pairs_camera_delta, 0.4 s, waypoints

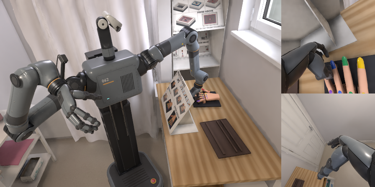R -145 57 622, 85 33 41, 5 72 -69, 96, tips 17 -13 122, 29 106 123, 6 107 125, -18 107 121. L 417 57 1473, 38 71 59, 88 -48 2, 16, tips 17 -24 107, 26 -69 109, 6 -44 74, -13 -41 66. Base. Camera 953, -11 -82 -56

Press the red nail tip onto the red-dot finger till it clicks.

R: position x=+0 y=+0 z=+0 | L: position x=+0 y=+0 z=+1 grip=+1 thumb thumb_x=+0 thumb_y=+0 thumb_z=+0 index index_x=+0 index_y=+0 index_z=+0 middle middle_x=+0 middle_y=+0 middle_z=+0 ring ring_x=+0 ring_y=+0 ring_z=+0 | base forward=+0 left=+0 turn_left=+0.0
